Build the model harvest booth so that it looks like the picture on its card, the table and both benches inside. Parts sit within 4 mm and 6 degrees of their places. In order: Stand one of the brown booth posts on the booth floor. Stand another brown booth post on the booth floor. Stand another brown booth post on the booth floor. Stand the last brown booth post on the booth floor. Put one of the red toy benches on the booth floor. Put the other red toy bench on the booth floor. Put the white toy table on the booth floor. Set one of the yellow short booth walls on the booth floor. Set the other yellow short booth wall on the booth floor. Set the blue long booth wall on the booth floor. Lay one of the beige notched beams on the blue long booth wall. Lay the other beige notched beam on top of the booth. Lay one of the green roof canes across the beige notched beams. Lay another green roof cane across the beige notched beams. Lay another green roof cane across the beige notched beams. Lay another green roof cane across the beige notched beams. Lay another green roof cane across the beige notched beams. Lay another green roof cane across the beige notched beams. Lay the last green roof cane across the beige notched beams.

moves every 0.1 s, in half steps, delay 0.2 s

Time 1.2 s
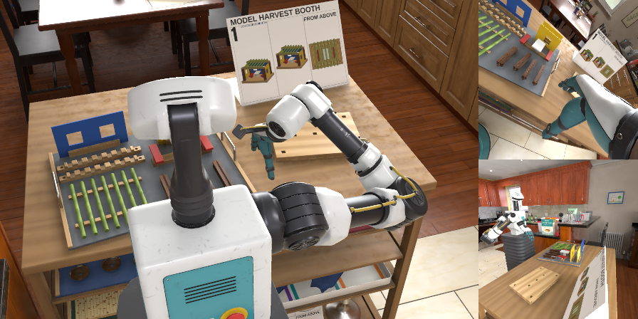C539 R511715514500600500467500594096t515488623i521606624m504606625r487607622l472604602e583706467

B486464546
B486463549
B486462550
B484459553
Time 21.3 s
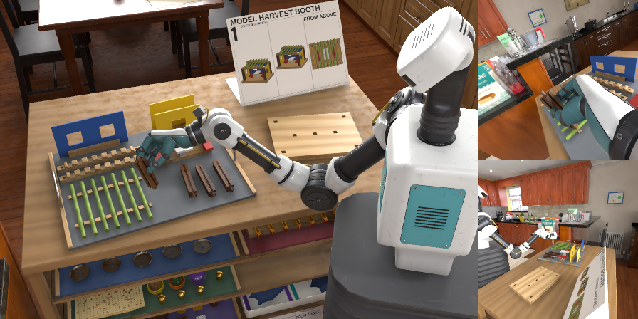C539 R435722519446544428417486554015t514530624i520560626m504560625r487559622l472557609e550740513

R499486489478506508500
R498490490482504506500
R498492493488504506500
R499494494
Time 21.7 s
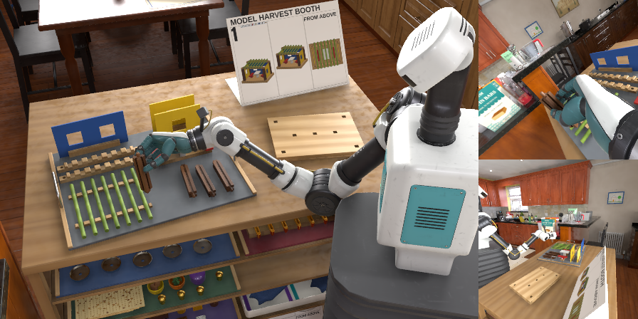C539 R434720517440528425420490560015t514530624i520560626m504561625r487560622l472557609e552741511

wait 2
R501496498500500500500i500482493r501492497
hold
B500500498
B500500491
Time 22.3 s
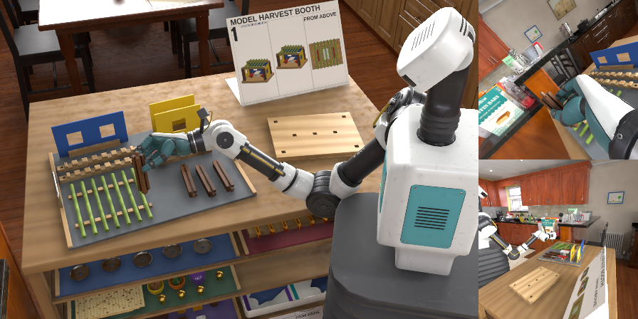C539 R433719516439525425421491561015t514530624i520560626m504560625r487559622l472557609e552741510

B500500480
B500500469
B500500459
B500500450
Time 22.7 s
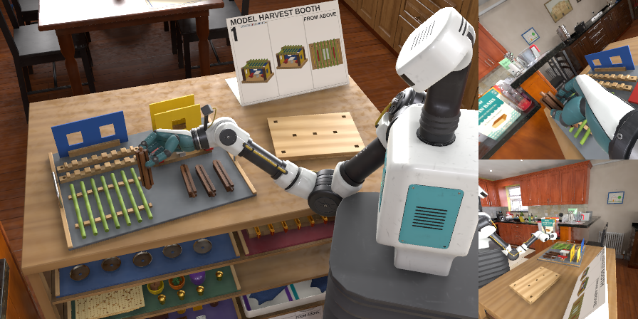C539 R438719527434525429426491566015t514530624i520560626m504560625r487559622l472557609e555741512

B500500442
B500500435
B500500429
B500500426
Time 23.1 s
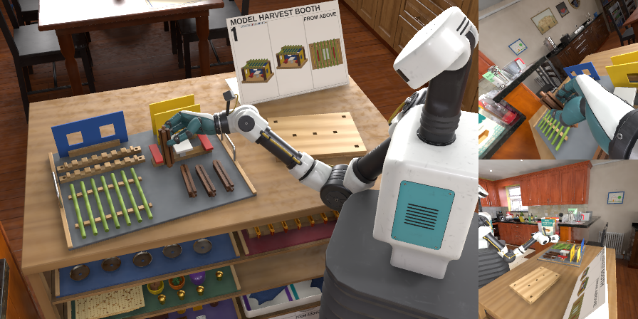C539 R452719550424525441437491577015t514530624i520560626m504561625r487559622l472557609e566741517

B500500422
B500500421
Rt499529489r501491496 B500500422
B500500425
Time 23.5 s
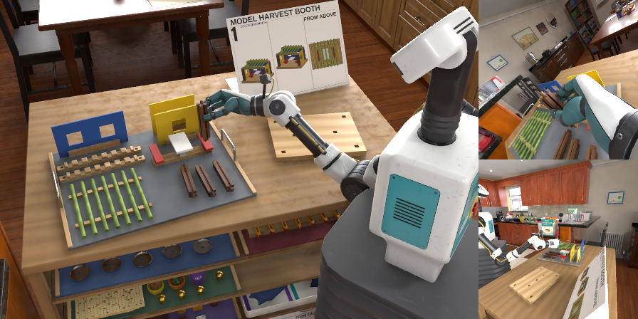C539 R483719582411525463459491591015t514530624i520560626m504560625r487559622l472557609e582741520

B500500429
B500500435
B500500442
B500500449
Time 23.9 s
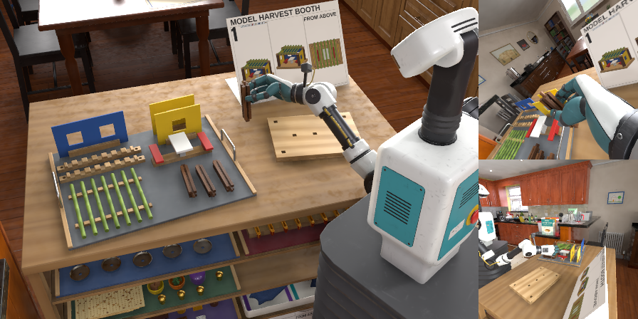C539 R509719599405525480477491597015t514530624i520560626m504560625r487559622l472557609e597741519

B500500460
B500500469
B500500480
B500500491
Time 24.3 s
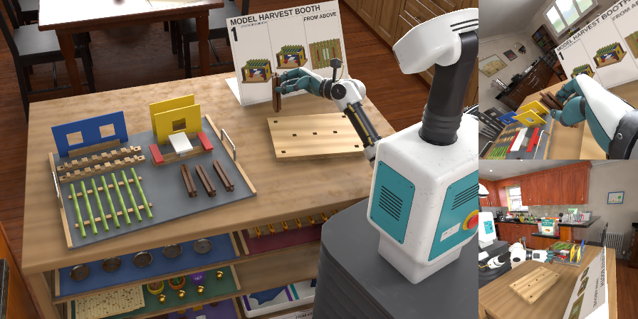C539 R529719608403525493490491599015t514530624i520560626m504560625r487559622l472557609e606741518

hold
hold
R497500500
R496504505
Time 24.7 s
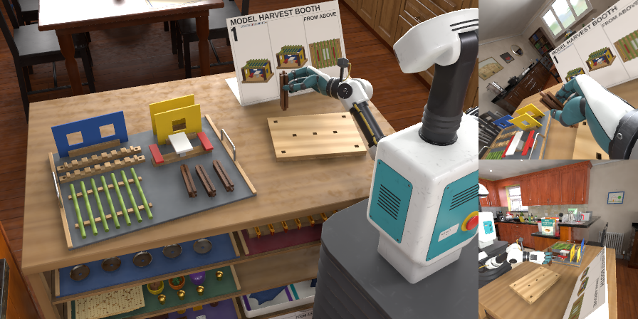C539 R532719609403525494492491599015t514530624i520560626m504560625r487559622l472557609e607741517

R494512511500502503500
R492520517
R490530522499504504500
R488534524499504504500
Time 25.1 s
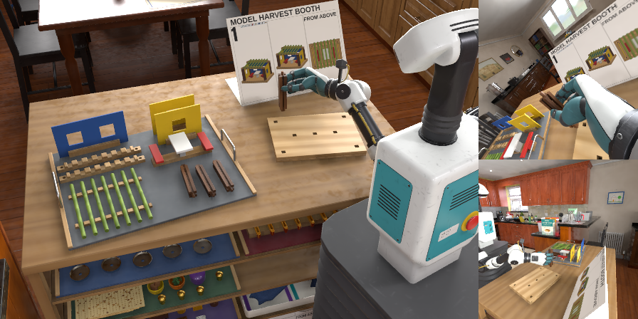C539 R530722612403524495492491599015t514530624i520560626m504560625r487559622l472557609e606741518

R487538523499504504500
R489534520499504504500t500530488m500494497r502492497
R490530515500504503500
R493526509
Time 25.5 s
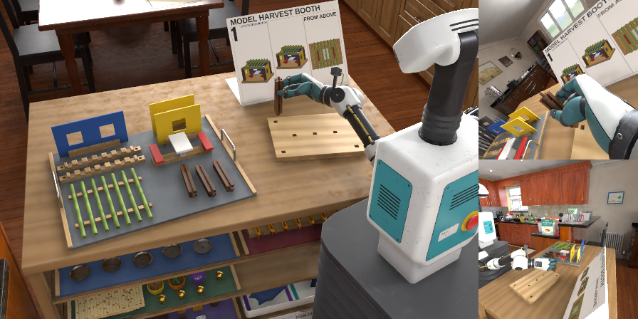C539 R528731618402520497495492600015t514530624i520560626m504560625r487559622l472557609e605739520

R495522503
R498516499
R500508497
R500502497
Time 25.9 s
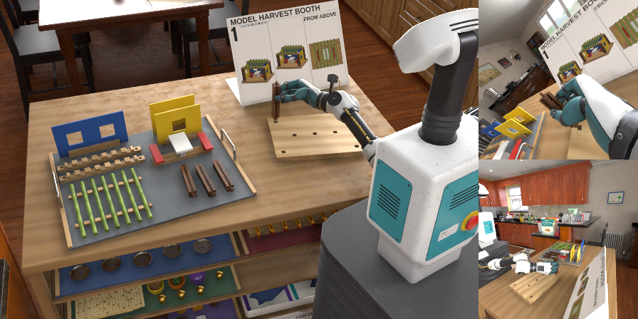C539 R527736619402520498496491600015t514530624i520560626m504560625r488559622l472557609e605739521

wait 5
R500496497
hold
hold
hold
R500498497
R500502497
R500504497t501530488i500483493r501492496
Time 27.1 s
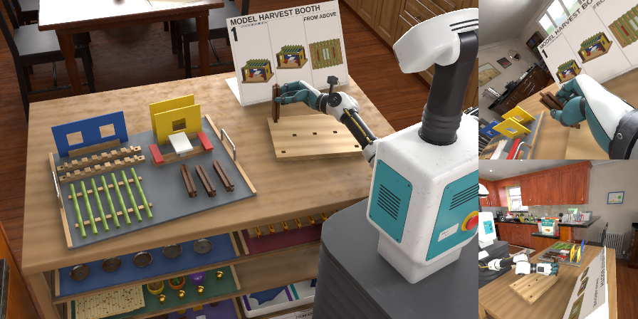C539 R527737619402520498497491600015t514530624i520560626m504560625r488559622l472557609e605739521

R500506497
R500506497
R500506497r500494497
R500506497
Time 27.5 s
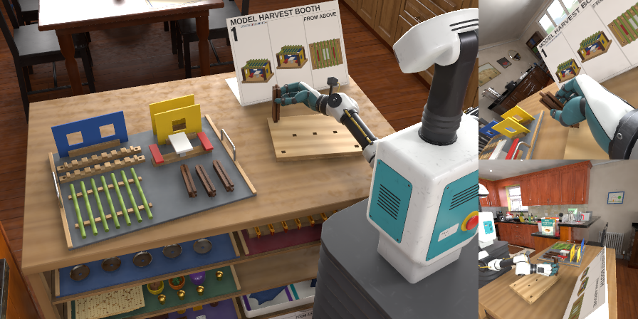C539 R527739620402520498497491600015t514529624i521559626m504560625r488559621l472557609e605739521

R500506497
R501506496
R501504496
R500502497
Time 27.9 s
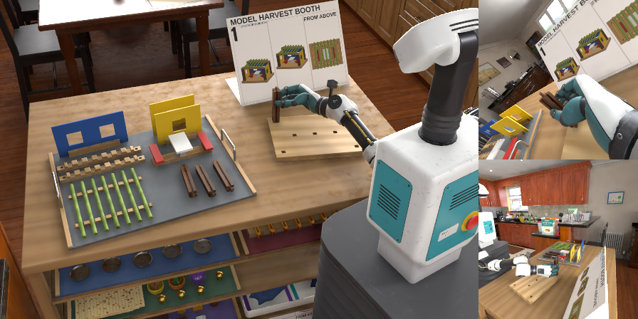C539 R527741619402520498497491600015t514530624i521559626m504560625r487559621l472557609e605739521

hold
R500500497500500500500
hold
hold
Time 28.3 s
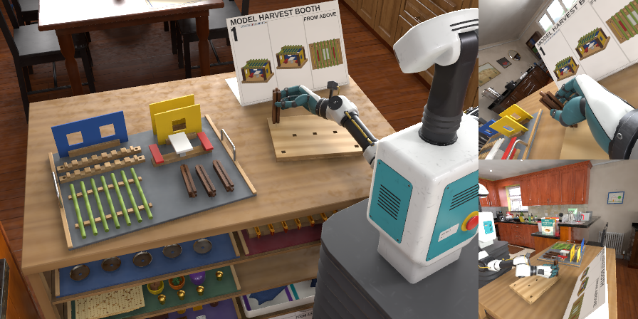C539 R527741619402519498497491600015t515530624i521560626m504560625r487559621l472557609e606739521

R500500497
hold
R500502497
R500504497
R500506497
hold
R500506497
hold
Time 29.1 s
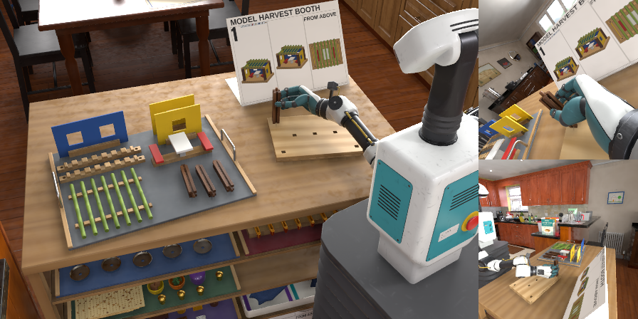C539 R527741620402519499497491600015t515530624i521560626m504560625r487559621l472557609e606739521

hold
R500504497
R500502497
hold
R498500496
R498498496
R500496497
Rt499529488
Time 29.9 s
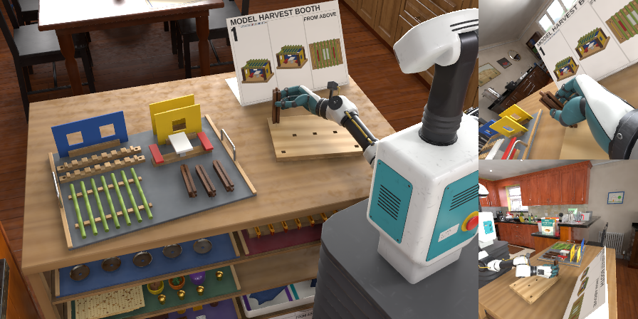C539 R527741620402519498497491600015t515530624i521560626m504560625r487559621l472557609e606739521

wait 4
R500494497
R500492497
R500490497
R500490497
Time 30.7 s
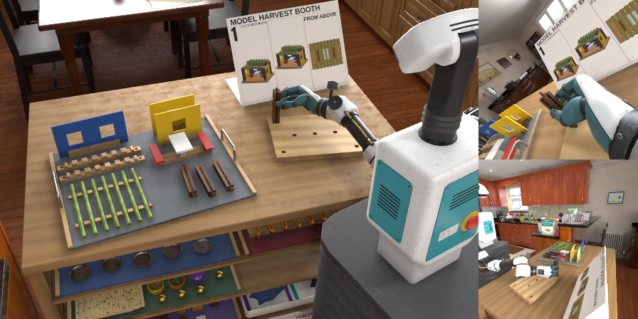C539 R527741620402520498497491600015t515530624i521560626m504560625r487559621l472557609e606739521

hold
hold
R500494497
hold
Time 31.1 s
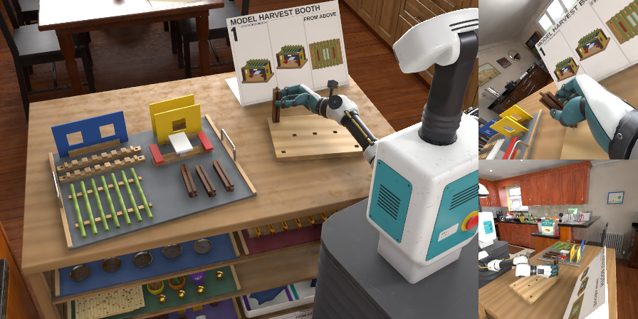C539 R527740620402520498497491600015t515530624i521560626m504560625r487559621l472557609e606739521

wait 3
R500500497
R500504497
R500506497
R500506497
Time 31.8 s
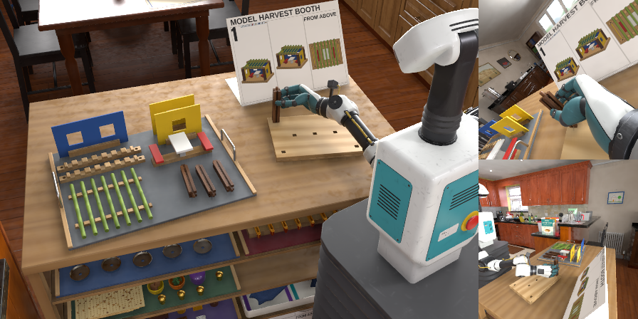C539 R527741620402519498497491600015t515530624i521560626m504560625r487559621l472557609e606739521

R499508494
R499512494
R498516496
R498520496t498528489r501494498
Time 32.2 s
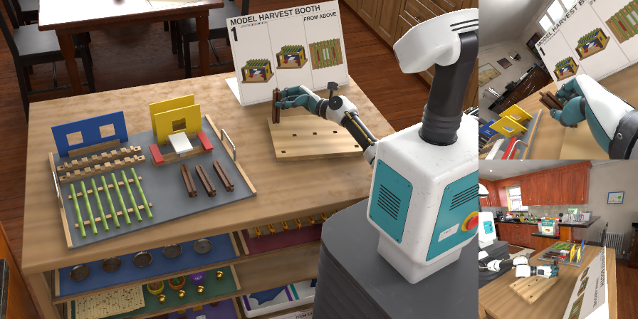C539 R527741619402519499497490599015t515530624i521560626m504560625r487559621l472557609e606739521

R498522496
R498496499498500499500
R498496499
hold
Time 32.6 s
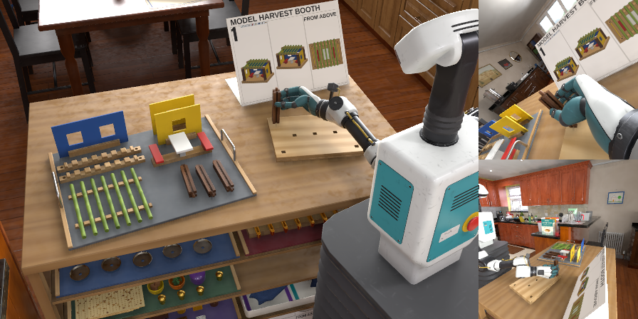C539 R527741620402519499497490599015t516530624i521560626m504560625r487559621l472557609e606739521

hold
hold
hold
R501498496t497518494i500489496m500496498r501496499
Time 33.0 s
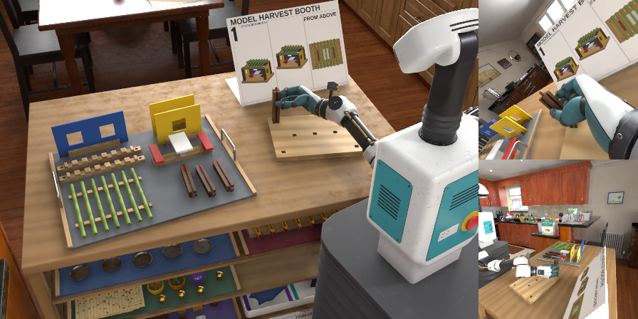C539 R527741620402519499497491600015t515530624i521560626m504560625r487559621l472557609e606739521

Rt499503500i500498500m500499500r500499500
Rt500498500i500502500m500502500r500502500l500502500
Rt500497500i499504500m500504500r500504500l500504500
Rt500494499i500510499m500508500r500508500l500508500
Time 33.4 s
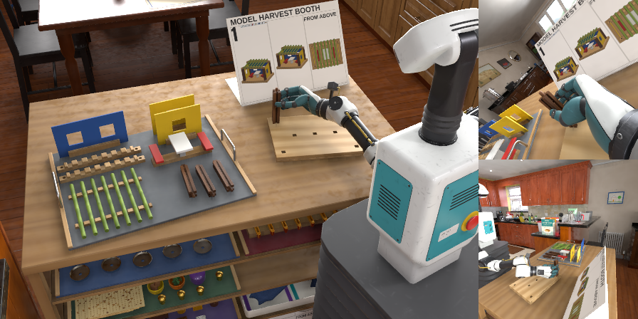C539 R527741620402519499497491600018t516528625i521561626m503561625r487560622l472557609e606739521

Rt500483499i500520499m500517500r500513500l500522500
Rt500487500i500515499r501511500l500519500
Rt500493500i500508500r500511500
Rr500507500l501505500
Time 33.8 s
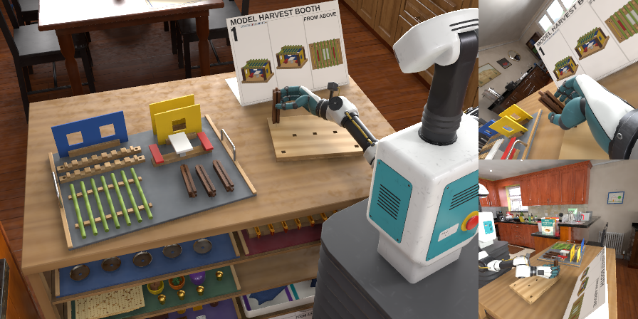C539 R527742620402519499497491600048t515515624i521579625m503577625r487573622l472577610e606739521

hold
hold
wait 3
R498498496
hold
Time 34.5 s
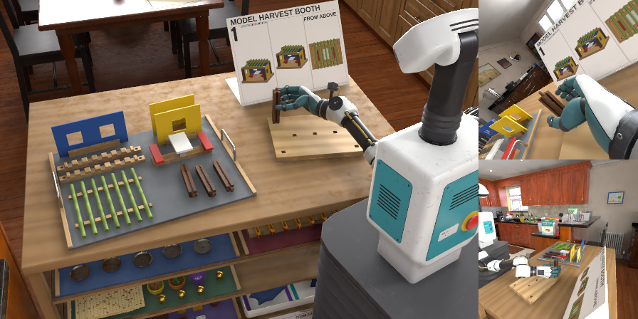C539 R527742620402519499497491600050t515514624i521580626m503580625r487579622l473582610e606739521

R497498498
hold
hold
R504494498
R510492498
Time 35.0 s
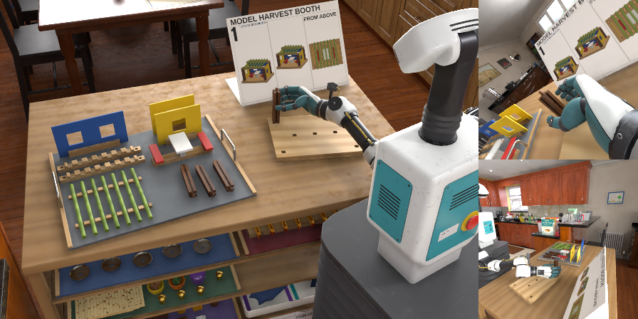C539 R527742620402519499497491600050t515514624i521580626m503580625r487579622l473582610e606739521

R517490498
R524488499
R534482499
R541476500
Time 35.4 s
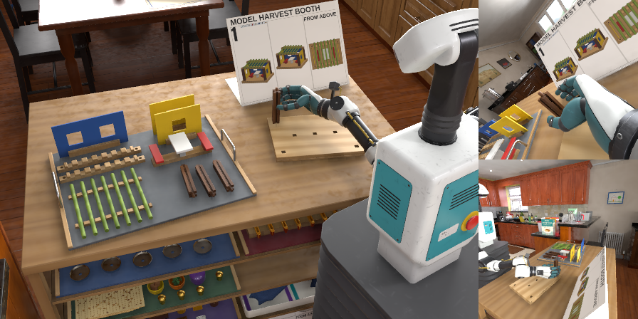C539 R530741620402519499497491600050t515514624i521580626m503580625r487579622l473582610e608740521

R543470494501498498500
R543466491502498494500
R538466487505496491500
R531466487507494488500
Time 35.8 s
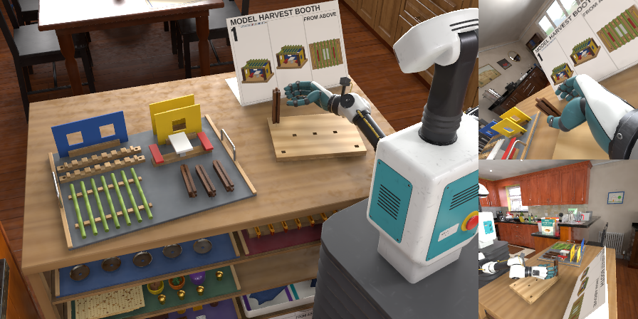C539 R539736619402520498496491599050t515514624i521580626m503580625r487579622l473582610e616741521

R524472486511490483500
R518478487515488478500t500502500r500498500l500498500
R513482487514486476500t500507500i500497500m501499500
R510484488516486474500t500504500i500496500m501496500r500497500l500497500
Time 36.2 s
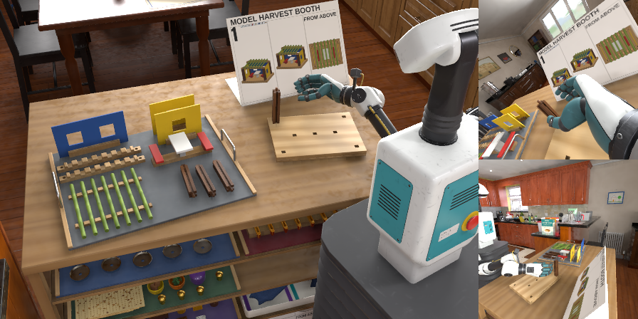C539 R545731617405531495490485598050t515514624i521580626m503580625r487579622l473582610e622741522

R506486487517486473500t500509499i500495499m500498500
R506486487517486473500t500501500i500496500m500496500r500497500l500497500
R506486487515486471500t500504500i500497500m500499500l500497500
R506486487517486473500t501512498i500493499m500496499r500496500l500496500
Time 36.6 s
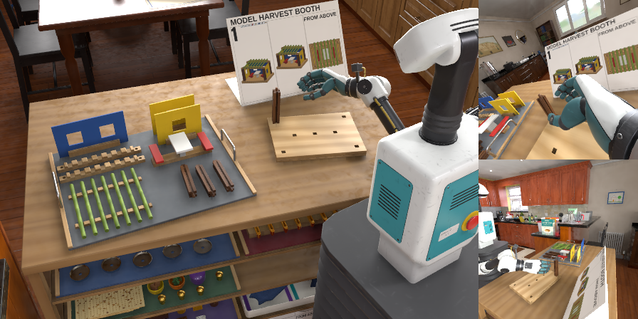C539 R548729614414550490476477594039t515522624i521575625m504577625r487576622l473579610e623739525

R504488485517484473500t500501500i500499500m500499500
R506490487517484473500t500507499i500495499m500497500
R507486485517486473500t499494502i500501501m500498501
R505488484515486471500t500501500i500499500m500500501
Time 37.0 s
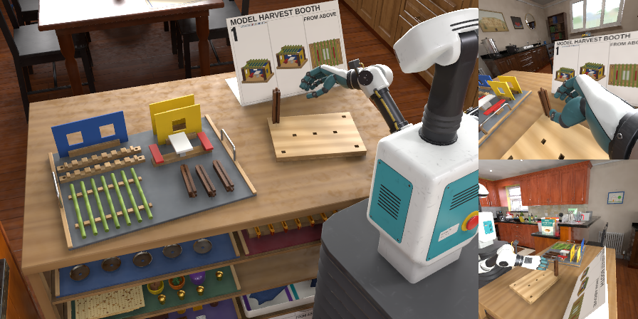C539 R549728612427567489461473588030t516527623i521571625m504574625r487572622l472575610e621736529

R504488485515486471500t499494501i500502501m500499501
R503488487517486473500m500499500
R503488484517486473500
R503488484517486473500t500499500
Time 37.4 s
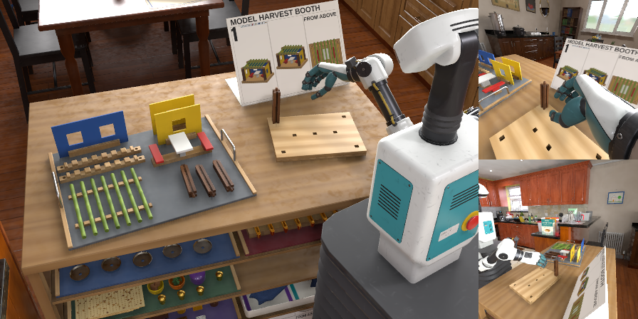C539 R551727610444582491447472580032t515525624i521570625m504572626r487572622l472574610e617734531

R504490485514486473500
R504488485514486473500
R505488484517486473500
R504488483517484473500
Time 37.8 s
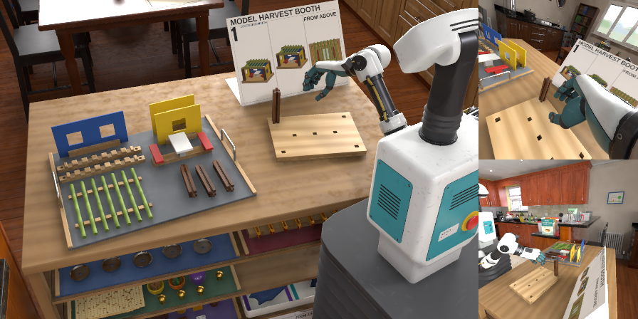C539 R553726607465593497432477570034t515523624i521571626m504572625r487572622l472574610e611732532

R503488484517484473500
R504490485515486471500
R504490485515486471500
R504490485517486473500
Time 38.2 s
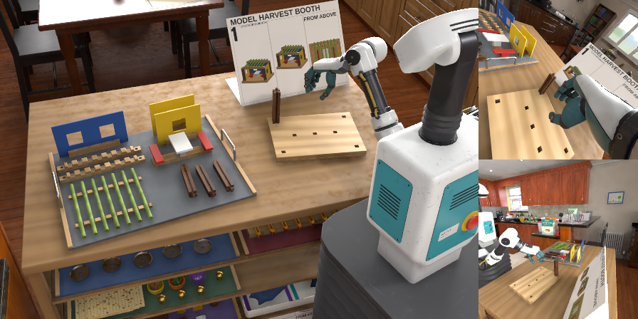C539 R555724605481598505422482560034t515523624i521571626m504572625r487572622l472574610e603731531

R503490484517486473500
R504492483516488474500
R504492485512490479500
R503494490509492482500
